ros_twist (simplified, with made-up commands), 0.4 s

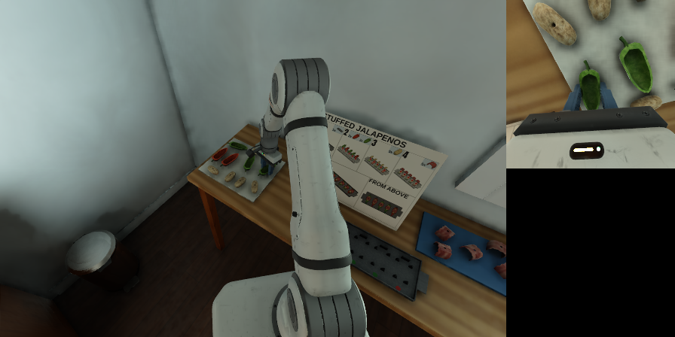R 619 -23 846, 0 0 -100, 86 51 0, 34. Base. Head -9 48. Camera 1 138 1568, 65 -11 -75, -16 -99 0

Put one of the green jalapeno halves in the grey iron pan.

twist: {linear: {x: -0.038, y: -0.025, z: 0.123}, angular: {x: 0.00, y: 0.01, z: -0.25}}
gripper: {position: 0.031}
cmd_vel: {linear: {x: 0.000, y: 0.000}, angular: {z: 0.000}}
head: {pan: 0.00, tilt: 0.00}
